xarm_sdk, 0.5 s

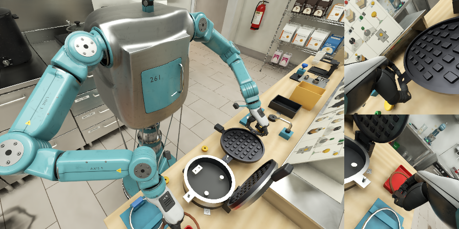R 454 -258 909, -8 0 -100, 100 -1 -8, 12, tips 15 34 124, 20 61 125, 4 62 125. L 448 323 858, 2 0 -100, -100 1 -2, 14, tips 18 -27 106, 17 -67 108, 6 -45 63. Base. Camera 578 -393 1495, -53 52 -67, 68 73 4
right.set_servo_cartesian([453.6, -258.4, 909.4, -175.6, -0.1, 89.2])
right.set_gripper_position(108)
right.move_thumb(15.1, 34.3, 123.6)
right.move_index(20.5, 61.2, 125.2)
right.move_middle(4.5, 61.8, 124.7)
left.set_servo_cartesian([447.6, 323.2, 858.3, -178.9, 0.2, -90.8])
left.set_gripper_position(125)
left.move_thumb(17.5, -26.8, 106.4)
left.move_index(17.4, -67.2, 108.1)
left.move_middle(6.2, -44.6, 62.9)
base.move(0.0, 0.0, 0.0)

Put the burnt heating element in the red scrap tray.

right.set_servo_cartesian([528.6, -291.8, 861.8, -174.5, 0.1, 89.3])
right.set_gripper_position(0)
right.move_thumb(18.0, 57.7, 114.1)
right.move_index(20.2, 44.3, 118.4)
right.move_middle(4.8, 53.3, 121.3)
left.set_servo_cartesian([447.7, 323.1, 859.5, -179.1, 0.0, -90.6])
left.set_gripper_position(2)
left.move_thumb(20.5, -40.9, 98.4)
left.move_index(19.3, -54.7, 103.3)
left.move_middle(6.2, -44.7, 62.8)
